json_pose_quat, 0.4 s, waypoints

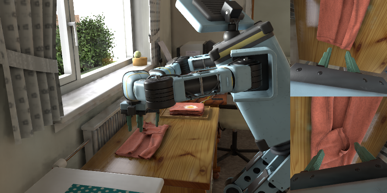R 533 -61 58, 6 3 -100, 88 47 7, 89. L 516 190 132, 0 -1 -100, -100 0 0, 40. Base. Camera 123 1335 586, 28 -93 -25, -96 -27 -5
{"right": {"position": [0.533, -0.061, 0.058], "rotation": [0.016, 0.512, 0.858, 0.029], "gripper": 0.089}, "left": {"position": [0.516, 0.190, 0.132], "rotation": [0.004, 0.706, -0.708, 0.003], "gripper": 0.040}, "base": [0.000, 0.000, 0.000]}

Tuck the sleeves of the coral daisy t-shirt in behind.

{"right": {"position": [0.507, -0.079, 0.058], "rotation": [0.004, 0.636, 0.772, 0.006], "gripper": 0.098}}
